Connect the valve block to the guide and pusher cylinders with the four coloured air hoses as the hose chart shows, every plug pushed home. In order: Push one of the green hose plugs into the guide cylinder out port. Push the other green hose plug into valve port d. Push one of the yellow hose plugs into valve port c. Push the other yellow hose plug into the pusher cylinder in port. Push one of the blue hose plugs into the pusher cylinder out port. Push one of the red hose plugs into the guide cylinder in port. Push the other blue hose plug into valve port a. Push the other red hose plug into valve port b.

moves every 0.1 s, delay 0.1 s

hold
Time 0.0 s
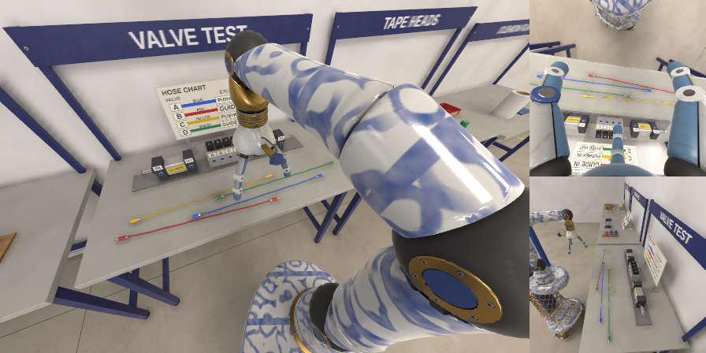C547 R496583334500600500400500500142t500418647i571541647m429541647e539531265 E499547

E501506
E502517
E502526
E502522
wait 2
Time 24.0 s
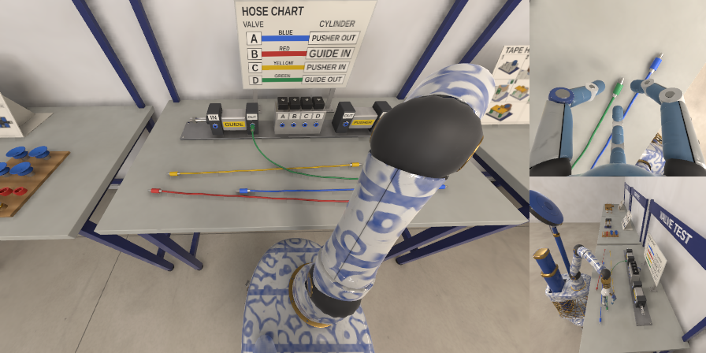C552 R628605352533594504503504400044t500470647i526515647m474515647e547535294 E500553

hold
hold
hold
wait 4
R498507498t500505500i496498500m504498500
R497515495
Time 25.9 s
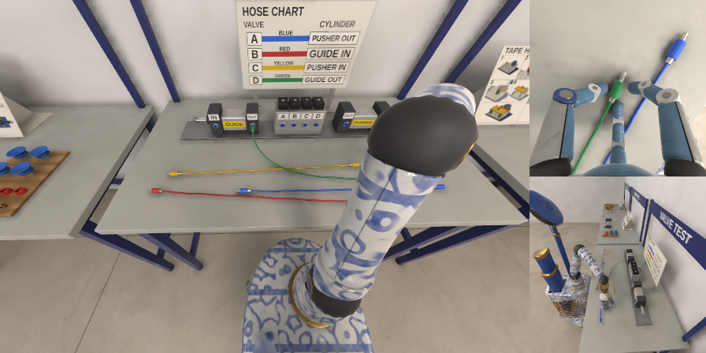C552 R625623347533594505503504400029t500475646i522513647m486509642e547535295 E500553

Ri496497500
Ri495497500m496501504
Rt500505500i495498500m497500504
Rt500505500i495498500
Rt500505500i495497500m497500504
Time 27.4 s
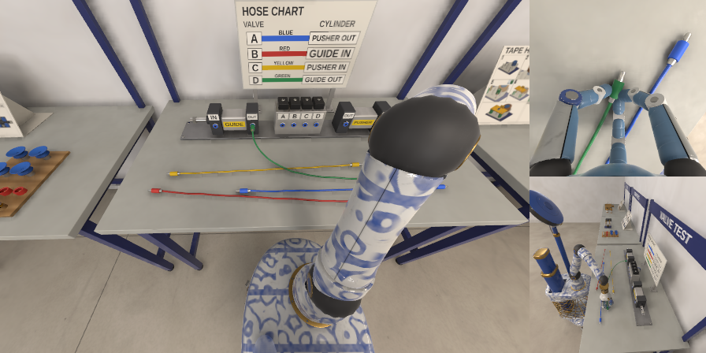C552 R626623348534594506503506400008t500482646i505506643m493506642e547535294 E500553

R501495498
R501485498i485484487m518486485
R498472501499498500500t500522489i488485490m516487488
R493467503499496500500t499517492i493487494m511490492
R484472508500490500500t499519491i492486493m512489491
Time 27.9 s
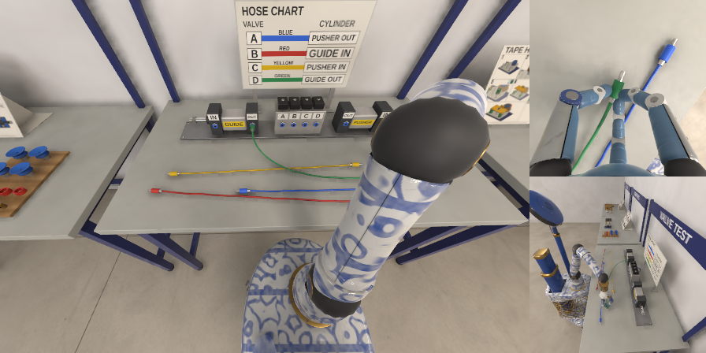C552 R624613348534594506506504400008t500482646i505506644m493506643e546534290 E500553

R476480512500485500500t499521489i488485490m515487488
R471485513500482500500t499520489i490486491m513488489
R470487514499482500500t499520490i491486492m512488490
R469489515500481500500t499522488i489485490m514487488
R470491515500481500500t499524487i486483488m516485486
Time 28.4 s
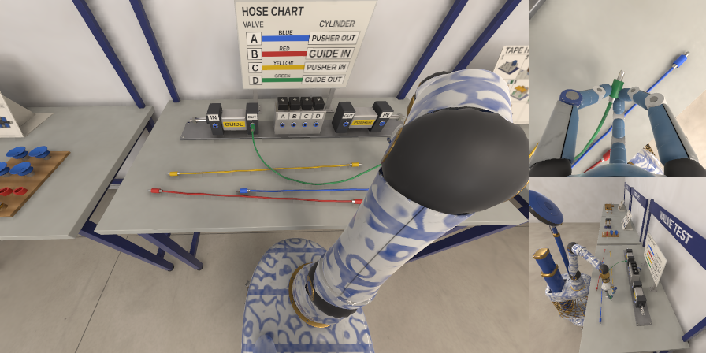C552 R609605355531594516537504407008t500481646i506506644m493506643e544531280 E500553

R469492514500481501500t499525485i485483486m518485484
R469494515499482501500t499525486i486483487
R468496515500482501500t499526485
R468498516500481501500t499525486
R468499515500481500500
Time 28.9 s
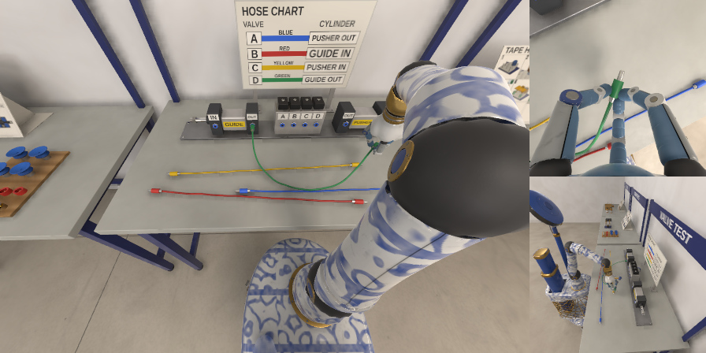C552 R592602364523594525566503425008t500482646i506506644m494505643e543530276 E500553

R467500516500482500500t499525486i487482487m517485484
R467501516500482501500t499522488i490484490m514486487
R467501516500481501500t499520489i493485492m512487489
R467501516500481500500t499522488i492484491m513487488
R467501516500481500500t499522488i494485493m512487489
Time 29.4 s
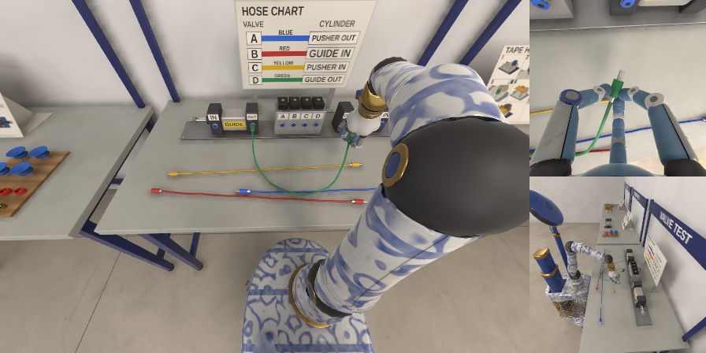C552 R574603373514594531588503452008t500481646i506505644m494505642e541531277 E500553

R467502516500481501500t499521489i497487495m509488491
R469502516500482501500t499521489
R473503517501484501500t499522488i495486494m510487490
R478506518500486501500t499521488i497487495m509488491
R486510520500489500500t499523487i496486494m510487490
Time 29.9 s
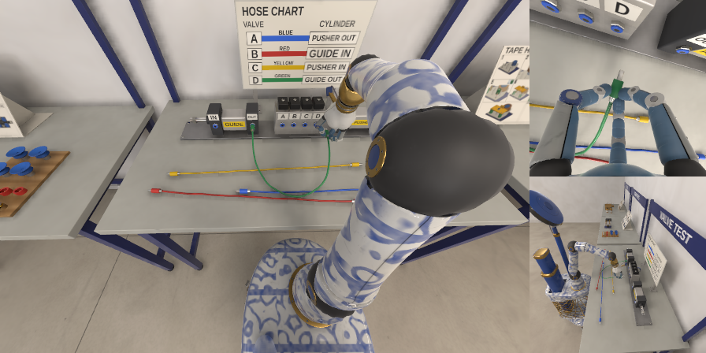C552 R559605382503594533598503481008t500481646i507505645m494505642e539532283 E500553

R493513522500491500500t499522488i497487495m509488491
R498512520501494500500t499522488
R500510515501496501500t500520490i482488486m513490490
R500505508t500519491i483489488m512491492
R501502503500499500500t500518492i485489489m511492493
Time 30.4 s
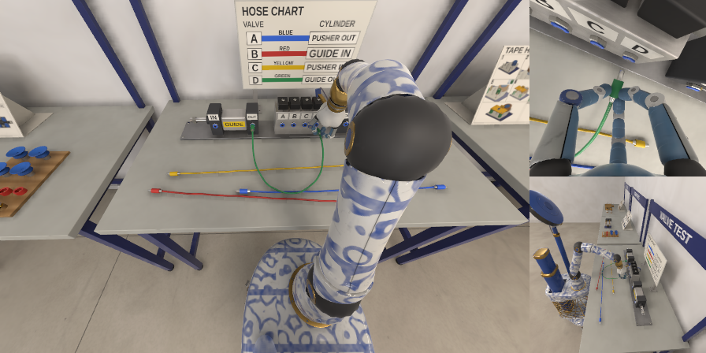C552 R557610391500594533600503491008t500482646i506506644m494506643e538534292 E500553

R500500500m511491492
hold
hold
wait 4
R500499503502501500500
R500499506503503500500
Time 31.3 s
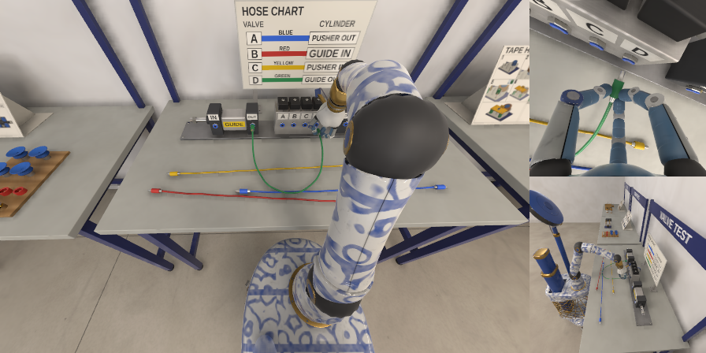C552 R557610391500594533600503492008t500482647i506506644m493506643e538534293 E500553

R500499507
R500499507501501500500
R500499506
R500499505
R500500505
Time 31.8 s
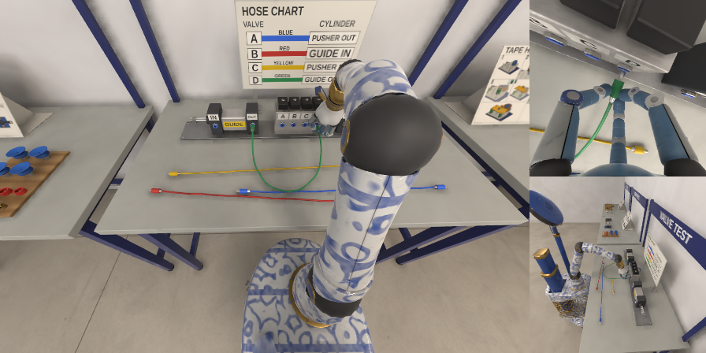C552 R557610395501593536599504489008t500482647i506506644m493506643e537535295 E500553

R500500505
R500500504t500519490i485488488m513490490
Rt500521489i483486486m516489488
Rt500523487i481485484m518487486
Rt500524486i480484482m519487484
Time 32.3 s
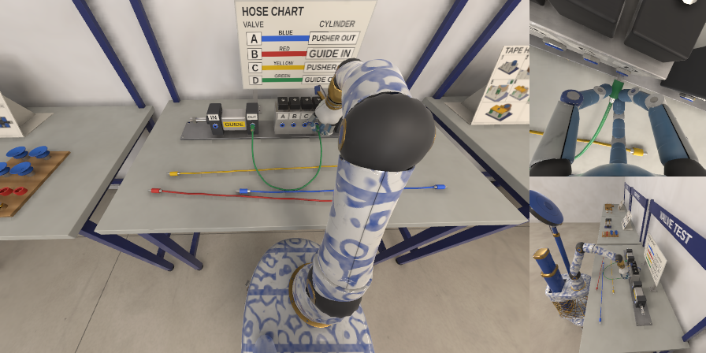C552 R557610396501593536599504489008t500482647i505507644m493506643e537536296 E500553

hold
Rm519487485
hold
hold
R500500504501501500500e496501503
R500500505
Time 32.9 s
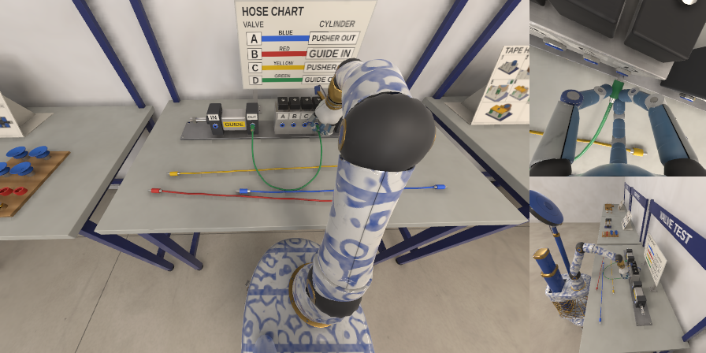C552 R557610396501593536599504489008t500483646i505507644m493507643e536536296 E500553

R500500507
R500499508
R500500510
R500500511
R501500512
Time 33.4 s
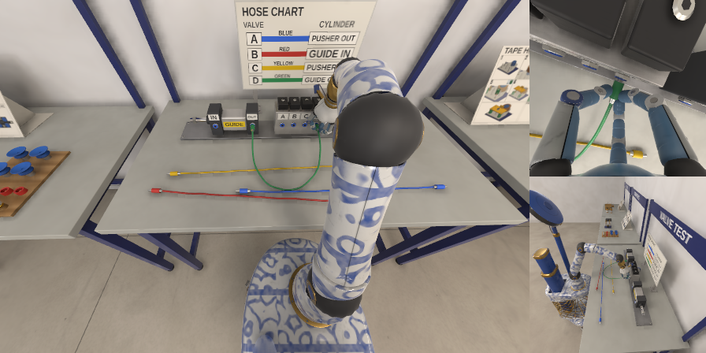C552 R557610399501593536599504489008t500483646i504507644m492507643e536537299 E500553

R501500511
hold
hold
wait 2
R501500505
R501500501
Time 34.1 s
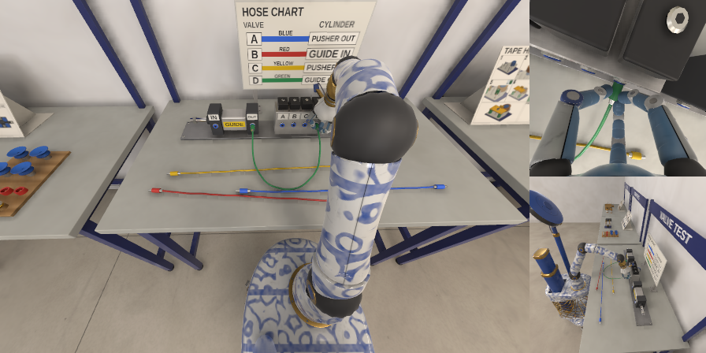C552 R557610400501594535599504489009t500483646i502508643m490507643e536537300 E500553

R501500498
R501500496501501500500
R501500496
Rt500520489i482485484m516488488
Rt500523488i480484482m518486486
